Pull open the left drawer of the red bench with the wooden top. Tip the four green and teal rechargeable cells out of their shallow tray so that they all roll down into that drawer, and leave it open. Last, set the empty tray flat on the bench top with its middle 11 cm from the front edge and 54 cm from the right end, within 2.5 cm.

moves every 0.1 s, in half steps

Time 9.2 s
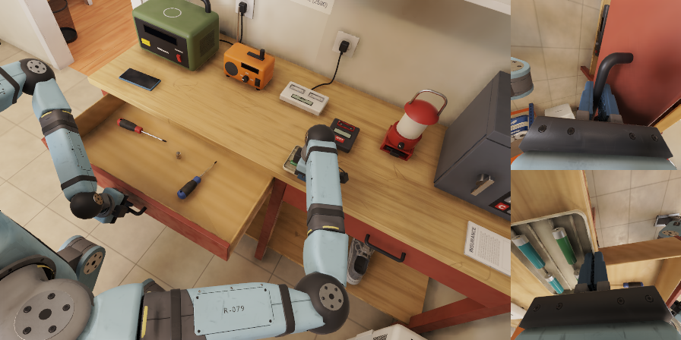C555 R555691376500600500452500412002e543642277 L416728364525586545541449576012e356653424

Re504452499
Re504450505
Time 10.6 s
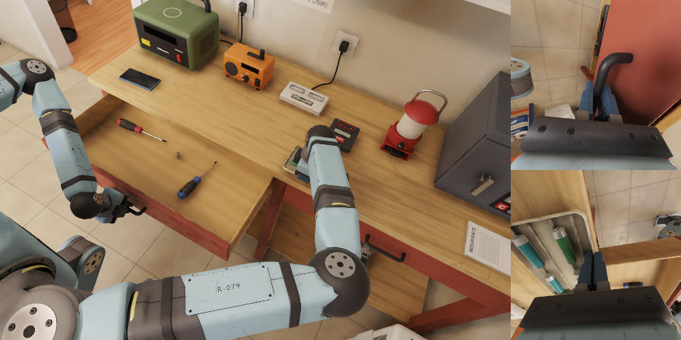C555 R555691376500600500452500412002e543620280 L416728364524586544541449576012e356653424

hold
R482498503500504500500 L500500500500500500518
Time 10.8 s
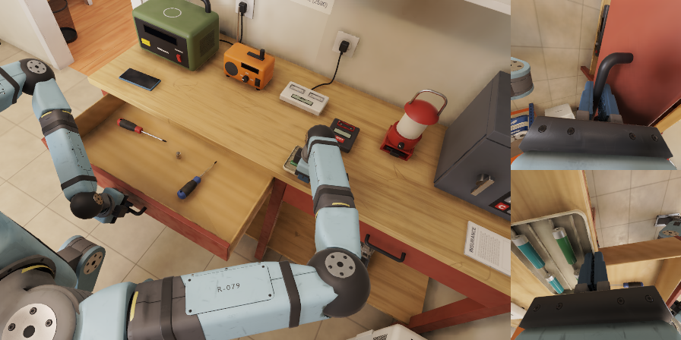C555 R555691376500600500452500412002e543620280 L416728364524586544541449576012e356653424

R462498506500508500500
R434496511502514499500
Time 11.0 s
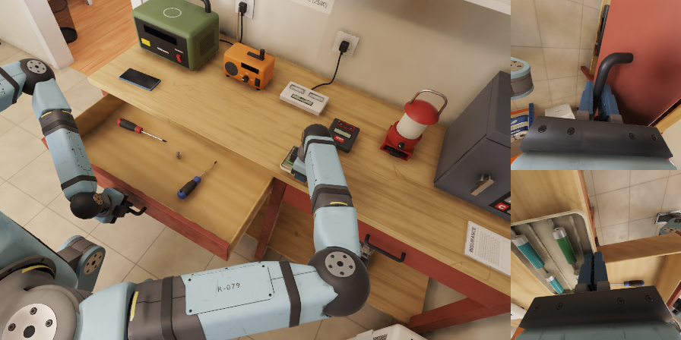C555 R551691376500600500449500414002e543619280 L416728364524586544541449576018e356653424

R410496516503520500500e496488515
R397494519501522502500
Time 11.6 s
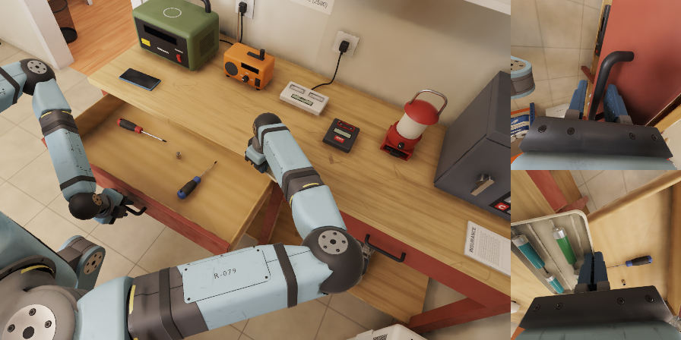C555 R518690383500600500429500430002e540616289 L416727362524587544541450576030e357653424

R393494520500524500500e482488553 L477464492500500500511
R391496518500524500500e480492554 L464458505
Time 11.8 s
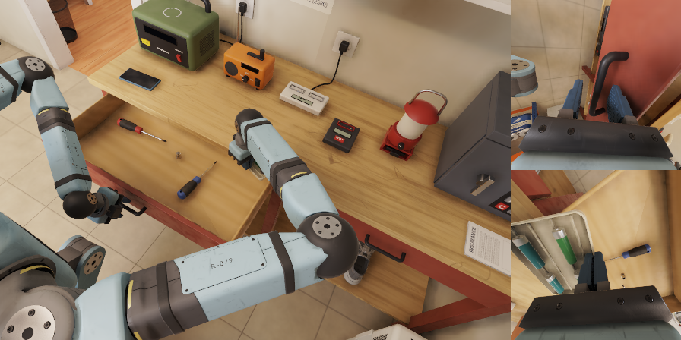C555 R506689385500600500423500436002e538615295 L413723362524587544541450576041e356651424

R394496518500524500500e477490557 L447458519500500500507
R394496518500524500500e474492559 L432460533
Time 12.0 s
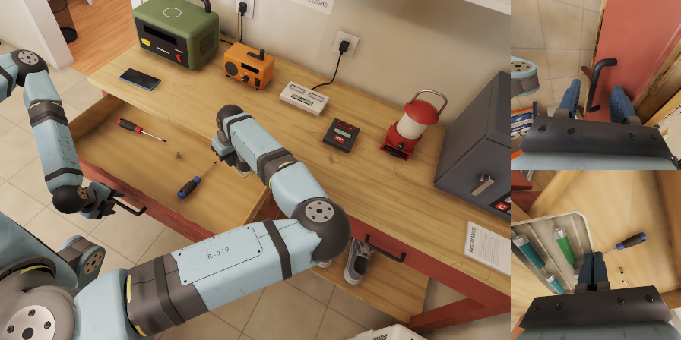C555 R495689387500600500417500444002e536614301 L407718363524587544542450576048e351647427

R393494520501524502500e471494561 L426462537
R393494520501524502500e466494565 L427464539
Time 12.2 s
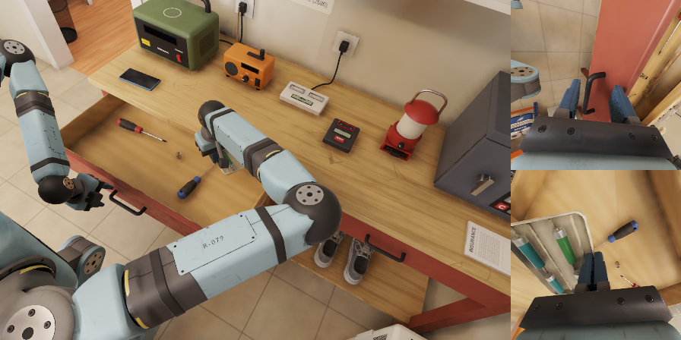C555 R483689389500600500412500452002e533613308 L399714368525587543542450576048e342643431

R393496520500524500500e459492570 L435466536
R393496520500524500500e455492570 L450474527
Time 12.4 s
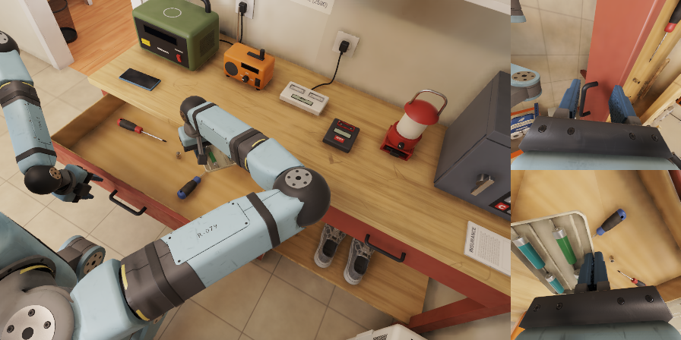C555 R471688392500600500408500460002e528612315 L392710372525587544542450576048e333638434

R395496520501522502500e453494567 L469484518501500502505
R399500518501522504500e454498562 L486492508
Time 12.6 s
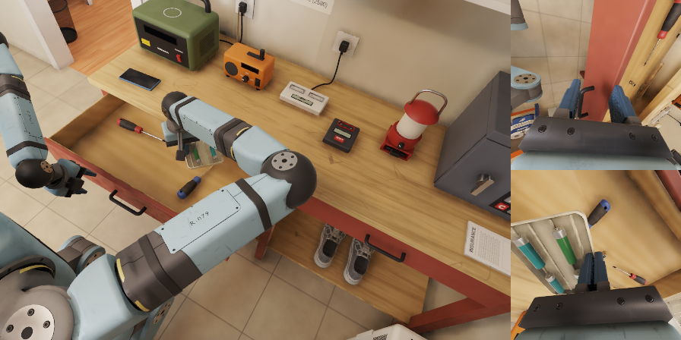C555 R459688394500600500405500469002e523611323 L388708374525587544542450576053e328635435

R406506514499522508500 L496498501500500500497
R420518509499522516500
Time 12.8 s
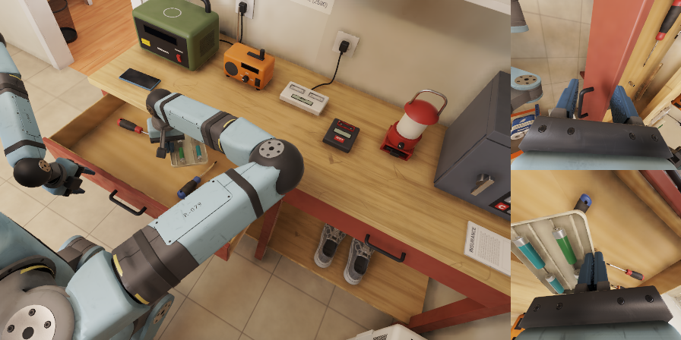C555 R448689396497600500403497477002e518612329 L387708374525587544542450576053e327635435

R432528503498520524500
R440536500497518530500
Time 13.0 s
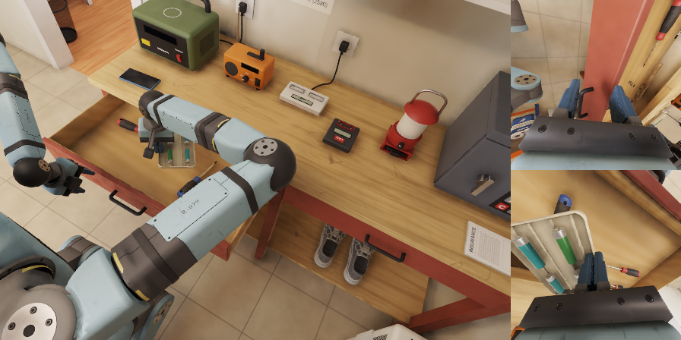C555 R440692396488599500402488485002e517617332 L387708374525587544542450576050e327635435

R444538499498518531500
R446540498498518531500e504554499
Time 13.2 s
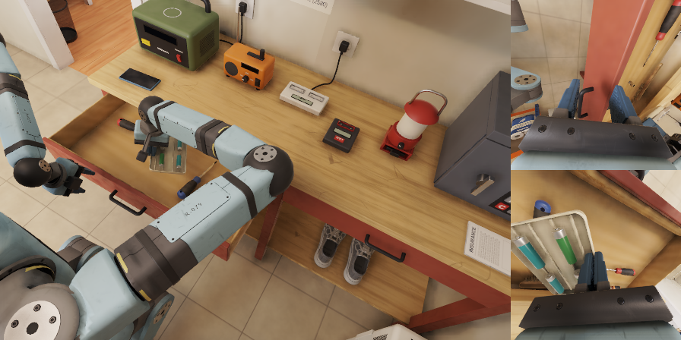C555 R434696396477597500403477492002e517624333 L388708374524587544542450576050e327635435

R446538498499518533500e502554499
R454532499498516534500
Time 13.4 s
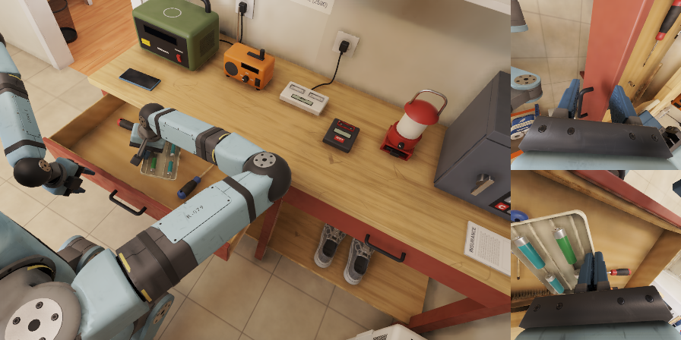C555 R428700396465594501406465499002e517629333 L388708374525587544542450576050e327635435

R467524499498514534500
R487508499502510536500
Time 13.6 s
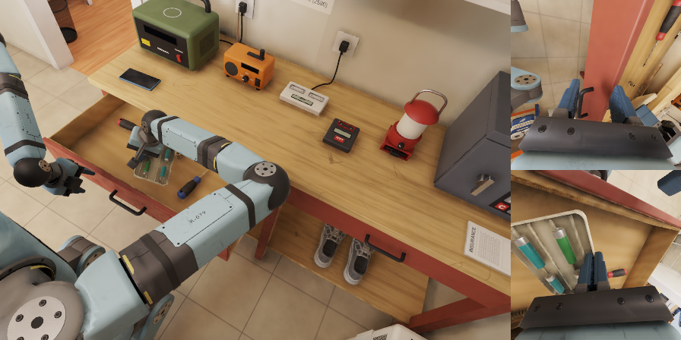C555 R424703396453588502412453504002e518636331 L388708374524587544542450576050e327635435

R508494497503504538500
R520484497503502538500
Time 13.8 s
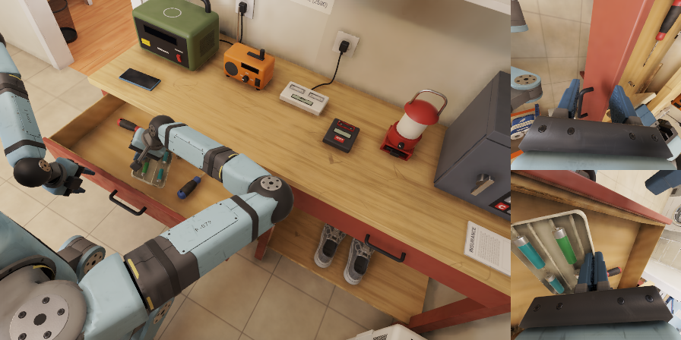C555 R424703396441581504419441505002e521643326 L388708374525587544542450576050e327635435

R523482498503500538500
R523482498502500536500
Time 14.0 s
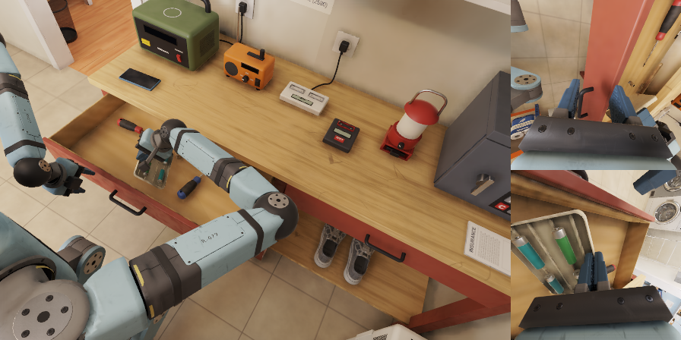C555 R426701395430571505429430505002e525650320 L388708374525587544542450576050e327635435

R525482497502500536500
R528482497503500538500e512554449
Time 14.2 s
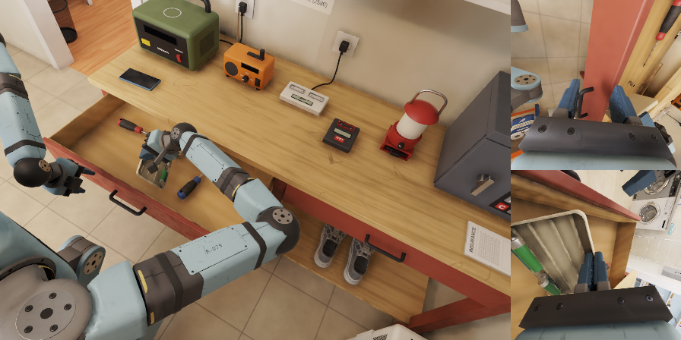C555 R429699395421561506439421504002e526656314 L388708374525587544542450576050e327635435

R529480496501500539500e509552451
R528480494501500539500e502554456
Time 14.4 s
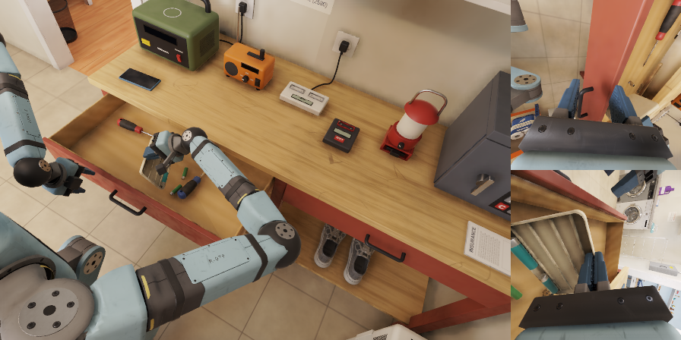C555 R432696395413549506451413503002e527662309 L388708374525587544542450576050e327635435

R529482496503500538500e500554456
R531482495503500538500e496550461
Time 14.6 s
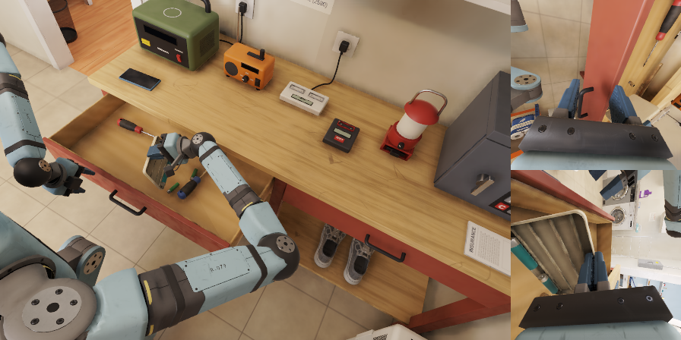C555 R436694394407536507465407502002e527667304 L388708374525587544542450576050e327635435

R531482495503500538500e493550463
R531480495503500538500e480568463
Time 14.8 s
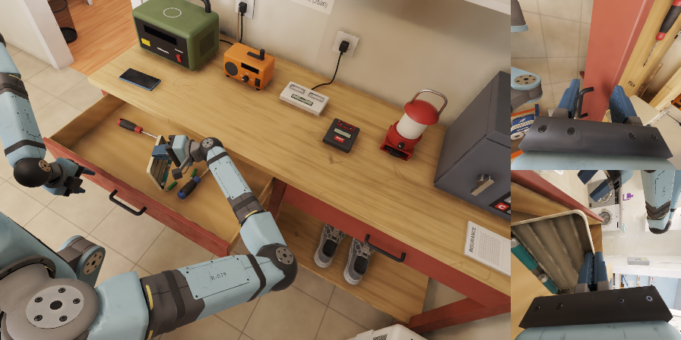C555 R439692393403522507478402501002e526673300 L388708374525587544542450576050e327635435

R532482496503500538500e470580463
R531484495501500539500e459584465
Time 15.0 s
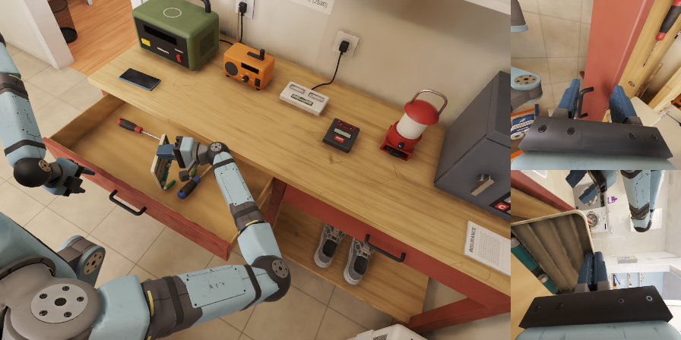C555 R443690393401508507492400500002e523681296 L388708374525587544542450576050e327635435

R531486495503500538500e453580470
R531488495502500536500e453572473
